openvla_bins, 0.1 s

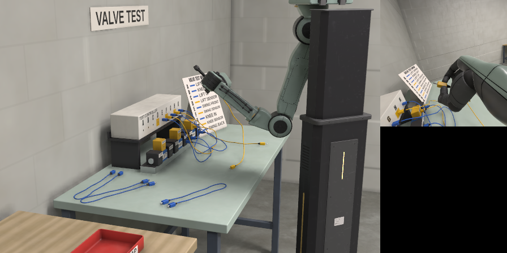R 105 -180 2389, -31 35 88, 78 -44 45, 1, tips 20 41 128, 25 69 132, 8 55 76, -13 52 67. Base. Camera 748, -1 -97 -24

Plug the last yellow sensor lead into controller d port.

109 141 129 117 121 122 0 128 128 128 128 128 128 128 128 128 128 128 128 128 128 128
